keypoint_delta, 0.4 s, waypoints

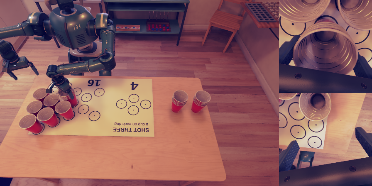R -683 723 649, 0 100 0, -94 0 -33, 110. L -470 851 605, 0 100 0, -81 0 59, 93. Base. Camera 975, 1 81 58, 100 -1 0

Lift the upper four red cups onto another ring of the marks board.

R500500500 L500501500493500505506500495
